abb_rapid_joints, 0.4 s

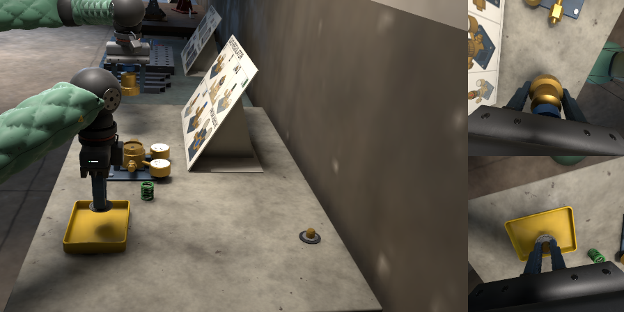R joints -38 75 50 128 87 -105 47, 474 -592 69, 0 1 -100, 34 94 1, 17. L joints 91 15 -81 103 93 -99 162, 661 -151 140, 0 0 -100, -96 28 0, 59. Torso joints 556. Camera 304 -1374 534, 46 78 -42, 88 -47 8
T_ROB_R: MoveAbsJ [-38.1,74.9,49.7,127.8,86.9,-105.0,46.8], vmax, fine, tool0;
T_ROB_R: g_MoveTo 16.7;
T_ROB_L: MoveAbsJ [91.2,14.9,-80.7,103.0,92.8,-98.8,162.0], vmax, fine, tool0;
T_ROB_L: g_MoveTo 58.7;
Set_torso [556.2];

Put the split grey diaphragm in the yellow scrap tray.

T_ROB_R: MoveAbsJ [-38.3,73.9,50.1,127.4,86.0,-105.6,45.5], vmax, fine, tool0;
T_ROB_R: g_MoveTo 0.0;
T_ROB_L: g_MoveTo 45.1;
